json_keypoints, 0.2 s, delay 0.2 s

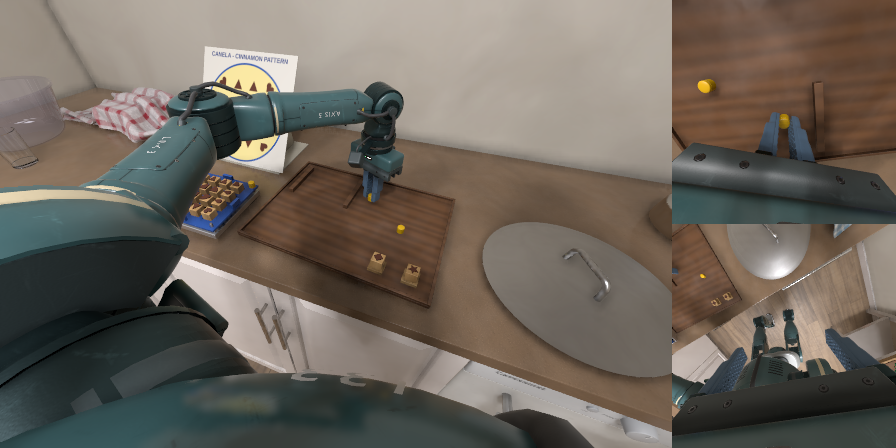R 324 -140 1361, 0 0 -100, 0 -100 0, 110. L 549 282 955, 0 0 -100, 19 98 0, 15. Base. Head 37 44. Camera 95 49 1346, 57 43 -70, 60 -80 0
{"right": {"points": [323.7, -139.6, 1481.0, 323.7, -74.5, 1361.0, 323.8, -204.5, 1361.0]}, "left": {"points": [548.9, 282.2, 1074.8, 552.2, 299.0, 954.8, 545.6, 265.1, 954.9]}, "base": [0.0, 0.0, 0.000], "head": [0.641, 0.773]}

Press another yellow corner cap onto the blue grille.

{"right": {"points": [323.3, -139.7, 1481.1, 323.3, -74.7, 1361.2, 323.4, -204.7, 1361.1]}, "left": {"points": [497.0, 322.6, 1120.4, 497.5, 335.8, 1000.4, 496.7, 308.7, 1000.5]}}
